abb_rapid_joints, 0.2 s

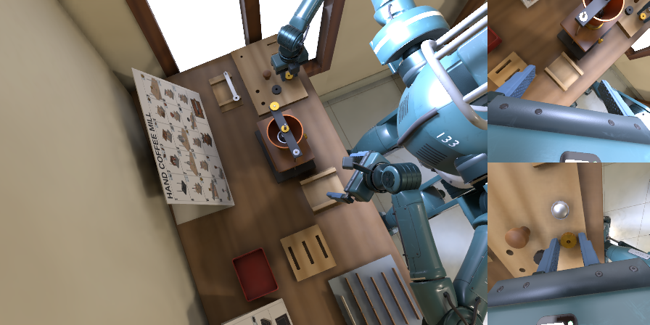R joints 57 98 -83 126 -103 66 -59, 277 -415 34, 0 0 -100, -100 -1 0, 34. L joints 100 37 -83 139 -98 73 -129, 317 17 238, 28 -41 -87, -82 -58 0, 110. Torso joints 379. Base. Camera 576 215 1241, -3 -31 -95, -93 37 -9
T_ROB_R: MoveAbsJ [56.7,97.6,-83.5,125.7,-102.6,66.2,-59.3], vmax, fine, tool0;
T_ROB_R: g_MoveTo 33.9;
T_ROB_L: MoveAbsJ [99.8,36.7,-83.1,138.8,-97.9,72.7,-128.8], vmax, fine, tool0;
T_ROB_L: g_MoveTo 110.0;
Set_torso [379.0];
Set_base [0.0,0.0,0.0];

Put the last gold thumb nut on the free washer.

T_ROB_R: MoveAbsJ [56.3,97.4,-83.9,125.2,-102.9,65.5,-59.6], vmax, fine, tool0;
Set_base [0.0,-0.2,0.0];
